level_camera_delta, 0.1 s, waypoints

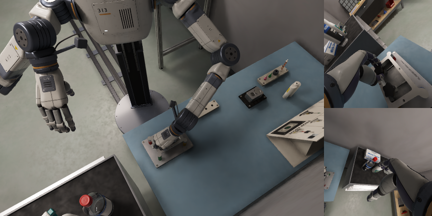R -288 605 323, 0 100 0, 15 0 -99, 96, tips 15 -12 123, 21 106 124, 4 106 125, -13 107 122, -28 104 102. L -34 1052 380, 1 100 -1, 93 0 37, 24, tips 16 -28 124, 24 -66 125, 6 -67 125, -10 -43 56, -22 -42 51. Base. Camera 1156, -3 88 47, 100 4 0

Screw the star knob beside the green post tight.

R500500499500500500500 L499501498501571500485t501476492i498510497m500510496r500500500l500500500 B500500500
